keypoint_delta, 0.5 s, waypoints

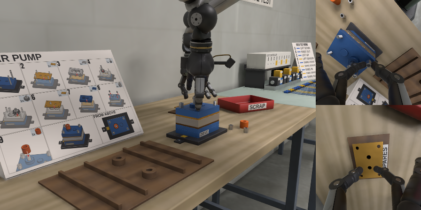R 136 217 1178, 0 100 -1, 74 0 -67, 24, tips 0 -22 145, 23 103 129, 0 20 147, -23 102 129. L 116 169 809, -1 99 14, -7 14 -99, 9, tips 0 15 145, 23 -103 128, 0 -12 144, -23 -104 128. Base. Camera 287, 0 21 98, 100 1 0

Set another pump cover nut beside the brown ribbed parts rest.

R500500500497500504504500499t500499500i500500500m500500500r500500500 L500483499500499508498501491t500497500i500501501m500506497r500500500 B500500500
